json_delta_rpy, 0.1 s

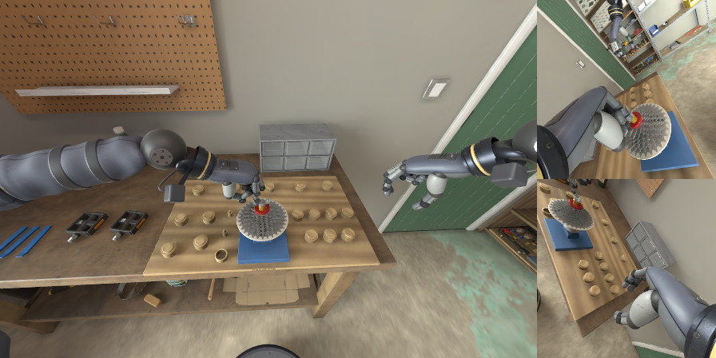R 442 -310 227, 0 0 -100, 76 65 0, 47, tips 15 15 124, 24 78 125, 7 78 125, -10 41 66, -21 39 59. L 433 50 208, 6 -25 -97, -25 93 -26, 0, tips 21 -44 80, 17 -52 126, 6 -43 74, -10 -40 67, -22 -39 59. Base. Camera 133 3 543, 75 3 -66, 3 -100 0

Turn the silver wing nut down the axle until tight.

{"left": {"position": {"x": 7.5, "y": -2.1, "z": -0.1}}}
